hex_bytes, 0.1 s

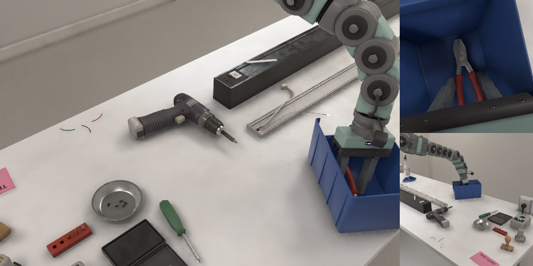R 341 723 613, -7 97 -22, -99 -9 -8, 49. Base. Camera 747, 1 68 74, 100 -1 0

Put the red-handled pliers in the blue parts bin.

8028048058008008006CD800800800
